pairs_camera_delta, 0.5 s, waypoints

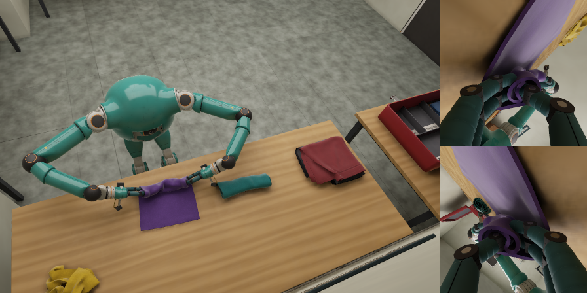R -366 222 1361, 82 7 57, -57 -1 82, 0, tips 0 -9 145, 12 3 145, -12 5 147. L -168 179 1408, -89 44 15, -9 16 -98, 0, tips 0 11 146, 12 -4 146, -12 -6 147. Base. Camera 2130, 8 -55 -83

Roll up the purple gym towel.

R: position x=+1 y=+4 z=+2 rotation rx=+12.9 ry=-1.2 rz=+11.2 thumb thumb_x=+0 thumb_y=+28 thumb_z=-18 index index_x=+0 index_y=-20 index_z=-11 middle middle_x=+0 middle_y=-24 middle_z=-14 | L: position x=+0 y=+4 z=+1 rotation rx=+16.1 ry=-4.3 rz=-4.5 thumb thumb_x=+0 thumb_y=-29 thumb_z=-18 index index_x=+0 index_y=+21 index_z=-12 middle middle_x=+0 middle_y=+23 middle_z=-13
